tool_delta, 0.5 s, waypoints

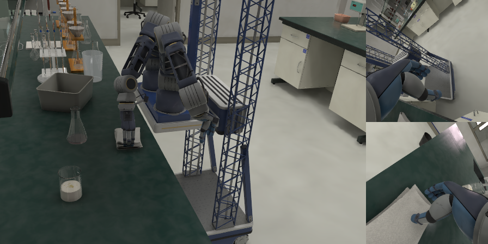R -161 747 1304, -5 98 20, 22 21 -95, 60, tips 13 3 104, 17 75 106, 3 76 105, -11 76 102. L 130 638 1158, 0 100 0, -52 0 -85, 50, tips 13 -8 104, 18 -70 106, 3 -71 105, -11 -71 102. Camera 1641, 3 45 89, 100 -7 0

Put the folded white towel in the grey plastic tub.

R501505524500500500501t500499500i500500500m500500500r500500500 L546482500500500490501t500500500i500500500m500500500r500500500
